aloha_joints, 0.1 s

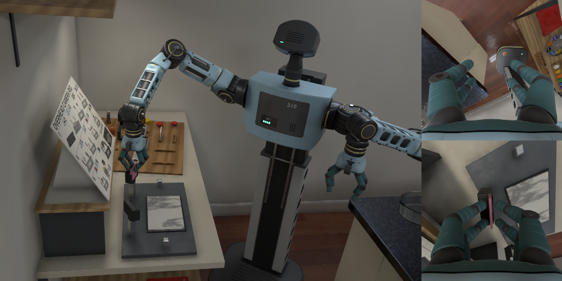R joints -33 127 3 95 -56 56 83, 448 -441 164, 0 2 -100, -23 97 2, 12, tips 19 -15 130, 19 13 130, -19 14 130, -19 -14 130. L joints 82 79 -61 126 -78 108 -41, 361 300 300, 0 0 -100, 0 -100 0, 60, tips 19 38 131, 19 -38 131, -19 -37 131, -19 38 131. Torso joints 730. Base. Camera 1510 353 978, -81 -37 -46, -46 89 9
[1.434, 1.374, -1.062, 2.205, -1.364, 1.884, -0.713, 0.54, 0.019, 0.038, 0.131, 0.019, -0.038, 0.131, -0.019, -0.037, 0.131, -0.019, 0.038, 0.131, -0.576, 2.217, 0.049, 1.667, -0.975, 0.979, 1.457, 0.11, 0.019, -0.015, 0.130, 0.019, 0.013, 0.130, -0.019, 0.014, 0.130, -0.019, -0.014, 0.130, 0.730, 0.000, 0.000, 0.000]

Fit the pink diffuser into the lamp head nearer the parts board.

[1.434, 1.373, -1.062, 2.205, -1.364, 1.884, -0.713, 0.54, 0.019, 0.039, 0.131, 0.019, -0.037, 0.131, -0.019, -0.038, 0.131, -0.019, 0.038, 0.131, -0.544, 2.220, 0.042, 1.674, -0.970, 0.999, 1.457, 0.24, 0.019, -0.020, 0.132, 0.019, 0.020, 0.132, -0.019, 0.020, 0.132, -0.019, -0.019, 0.132, 0.730, 0.000, 0.000, 0.000]
